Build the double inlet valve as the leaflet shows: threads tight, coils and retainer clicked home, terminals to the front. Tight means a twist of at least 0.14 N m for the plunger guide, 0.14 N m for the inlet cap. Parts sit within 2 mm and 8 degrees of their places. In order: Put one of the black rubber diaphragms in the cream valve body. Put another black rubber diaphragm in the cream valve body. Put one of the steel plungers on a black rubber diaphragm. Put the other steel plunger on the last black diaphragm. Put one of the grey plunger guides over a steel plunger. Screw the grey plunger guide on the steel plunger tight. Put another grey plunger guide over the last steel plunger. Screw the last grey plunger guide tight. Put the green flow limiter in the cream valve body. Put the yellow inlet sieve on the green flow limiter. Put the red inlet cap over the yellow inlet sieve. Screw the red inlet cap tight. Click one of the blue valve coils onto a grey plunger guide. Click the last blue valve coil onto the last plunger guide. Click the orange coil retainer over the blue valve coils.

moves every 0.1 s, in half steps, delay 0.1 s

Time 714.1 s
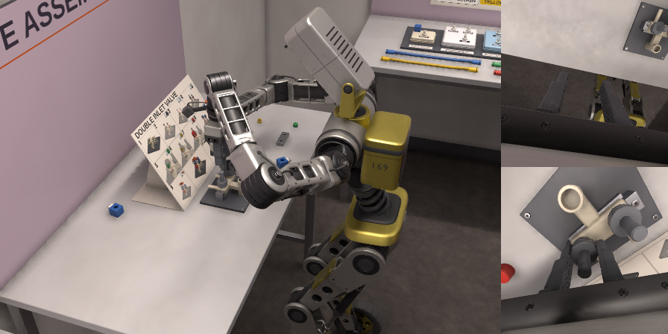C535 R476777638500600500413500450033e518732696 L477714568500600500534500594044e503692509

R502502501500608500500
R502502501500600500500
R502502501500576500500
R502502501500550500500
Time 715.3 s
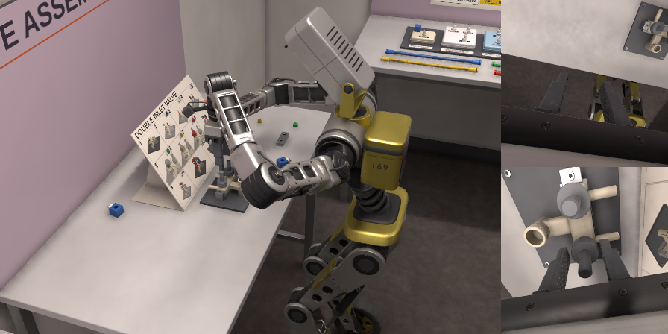C535 R476777638500600500405500530043e519734695 L477714568500600500534500594044e503692509

R500498500500486500500
R500498500500466500500
R500500500500438500500
R500500500500414500500
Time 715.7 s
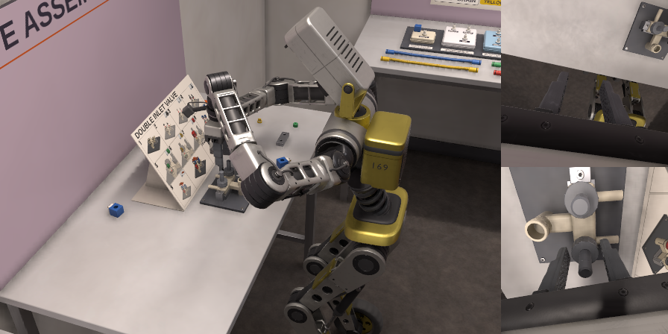C535 R476777638500600500400500504043e519733696 L477714568500600500534500594044e503692509

R500500500500400500500
R500500500500394500500
R500500500500392500500
R500500500500392500500
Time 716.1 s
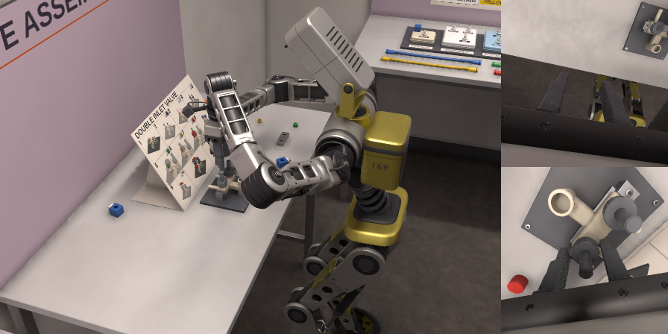C535 R476777638500600500426500432043e518731696 L477714568500600500534500594044e503692509

R500500500500392500500
R500500500500392500500
R500500500500392500500
R500500500500392500500
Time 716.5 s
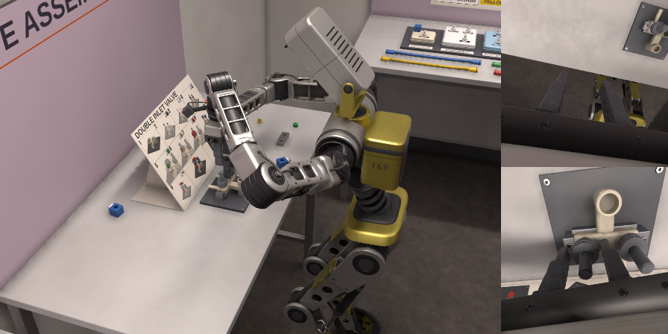C535 R476777638500600500489500401043e518729696 L477714568500600500534500594044e503692509

R500500500500392500500
R500500500500392500500
R500500500500392500500
R500500500500392500500
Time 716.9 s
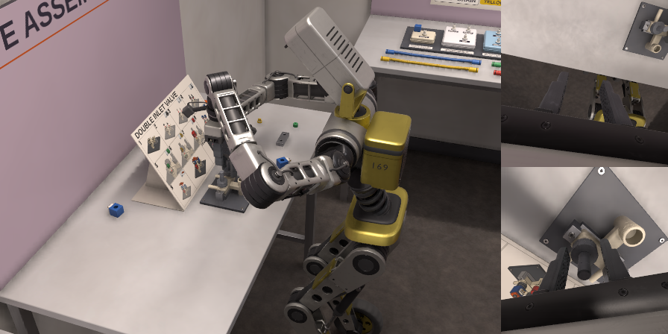C535 R476777638500600500572500431043e518727696 L477714568500600500534500594044e503692509

R500500500500392500500
R500500500500392500500
R500500500500392500500
R500500500500392500500
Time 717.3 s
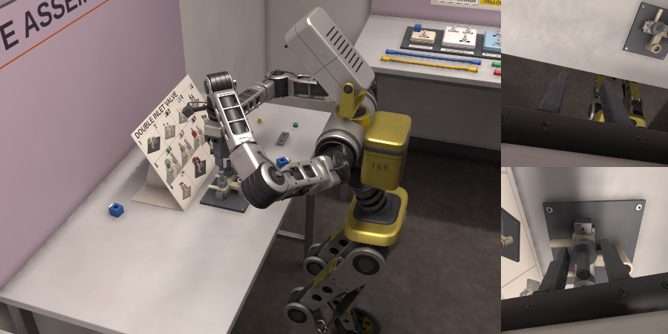C535 R476777638500600500600500496043e518726697 L477714568500600500534500594044e503692509

R500498500500396500500
R500498500500404500500
R500500500500428500500
R500502500501454498500
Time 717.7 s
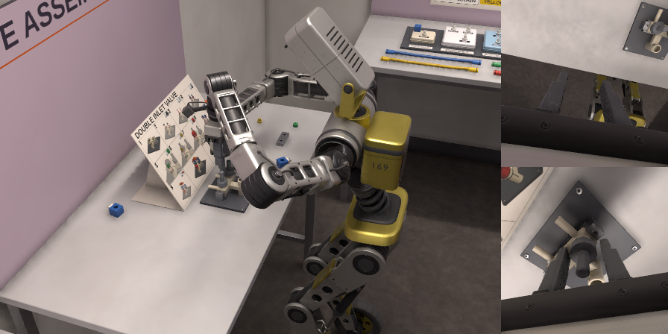C535 R476777638499600500576500564043e518725697 L477714568500600500534500594044e503692509

R500500500501478498500
R500500500500494500500
hold
hold
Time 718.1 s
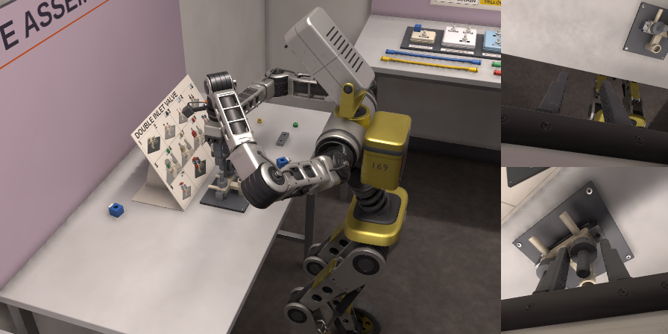C535 R476777638500600500566500575043e518725697 L477714568500600500534500594044e503692509

R500500500500500500460
R500500500500500500460
R500500500500500500465
hold
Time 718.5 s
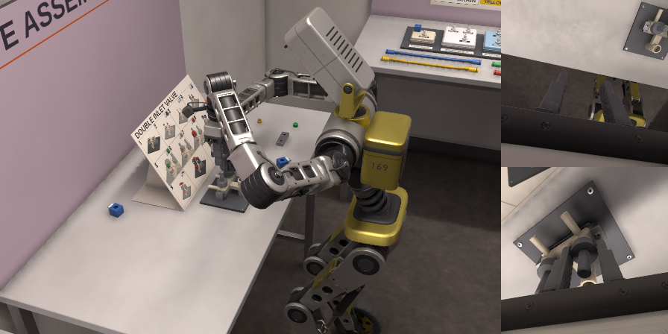C535 R476777638500600500566500575033e518725697 L477714567500600500534500594044e503692509

hold
hold
R501500503500508500500
R501500503501522498500
R501500503501548498500
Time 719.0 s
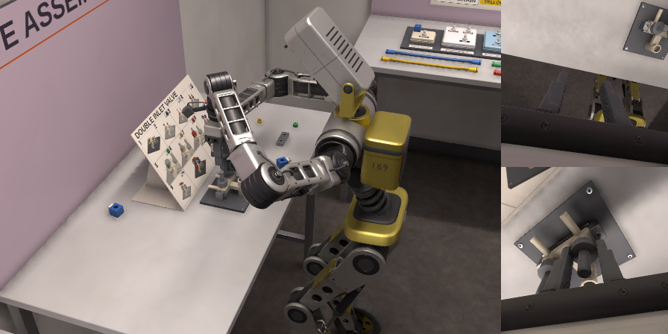C535 R476777638500600500569500572033e518725697 L477714567500600500534500594044e503692509

R501500503500576500500
R502500501500596500500
R502500501500606500500
R501500503500608500500e499512497
